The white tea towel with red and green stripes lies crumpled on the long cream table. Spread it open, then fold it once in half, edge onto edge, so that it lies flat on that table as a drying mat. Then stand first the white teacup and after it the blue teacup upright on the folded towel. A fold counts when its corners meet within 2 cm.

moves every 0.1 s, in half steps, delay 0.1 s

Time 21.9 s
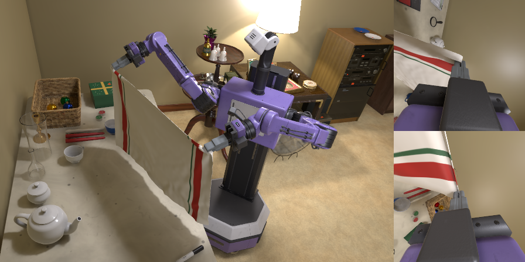C536 R431661574421546460462412473002e533681557 L531661449414534462474406476002e648675503

hold
hold
hold
hold
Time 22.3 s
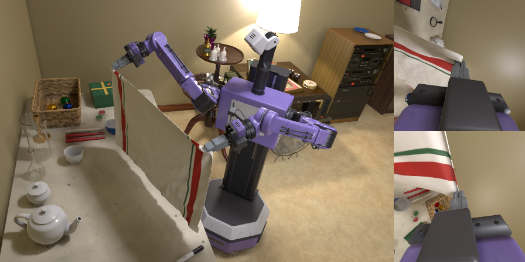C536 R431661574421546461462412473002e533681557 L531661449414533462474406476002e648675503

hold
hold
hold
hold
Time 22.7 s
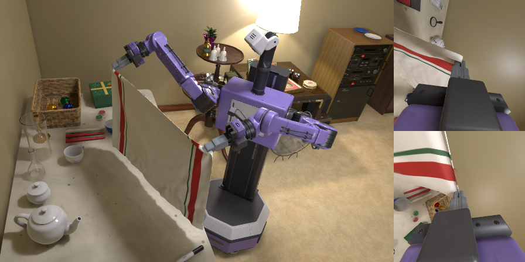C536 R431661574421546461462412473002e533681557 L531661449414533462474406476002e648675503

hold
hold
hold
hold
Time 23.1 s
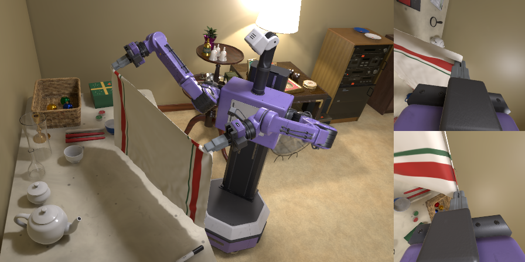C536 R431661574421546461462412473002e533681557 L531661449414533462474406476002e648675503

hold
hold
hold
hold
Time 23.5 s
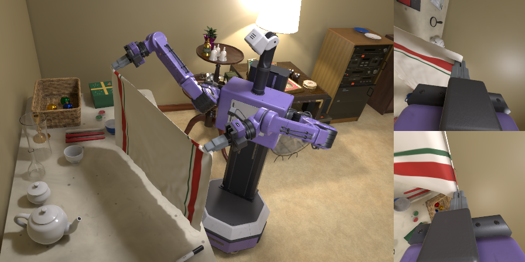C536 R431661574421546461462412473002e533681557 L531661449414533462474406476002e648675503

hold
hold
hold
hold
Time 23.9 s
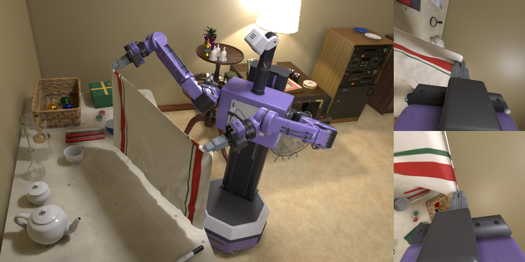C536 R431661574421546461462412473002e533681557 L531661449414533462474406476002e648675503

hold
hold
hold
hold
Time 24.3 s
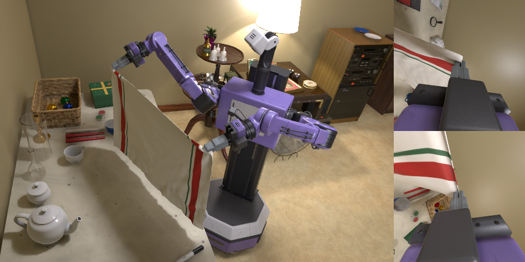C536 R431661574421546461462412473002e533681557 L531661449414533462474406476002e648675503

hold
hold
hold
R484504495 L489504488497498505500
R469506482498502503500 L472504477493496512500
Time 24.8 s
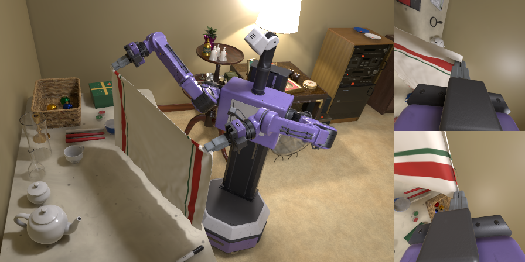C536 R431661574421546461462412473002e533681557 L531661449414533462474406476002e648675503

R437508458494502506500e466524497 L438508452482492524500
R411512439490502508500e453532499 L412510430475488536500
R398514429487502509500e447532502 L400512422472488541500
R401516432487502509500e447530505 L405510426472488541500
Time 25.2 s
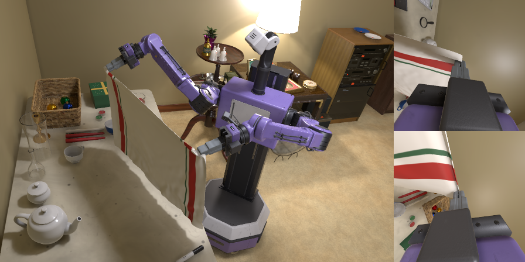C536 R424661568420544459464410475002e529683557 L523661443412521458485403483002e641679502

R411512439487502509500e455520507 L414506434473490539500
R442524461490498501500e474504507 L445522453480488528500
R474546486494496491500e494490506 L476548478493490512500
R509572515497492479500e508484503 L511576505506492494500
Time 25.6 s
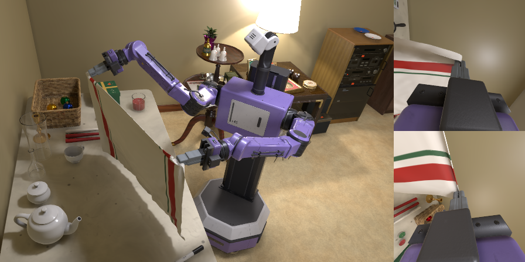C536 R409663557418538456467407481002e521686558 L508662432412495452507400498002e623689504

R544592539501488468500e518478502 L546594532517496480500
R568606557504486460500e519472503 L569610551523498472500
R580618567508484458500e521472504 L584618562524498470500
R583624571510486459500e519478503 L585620568523498472500
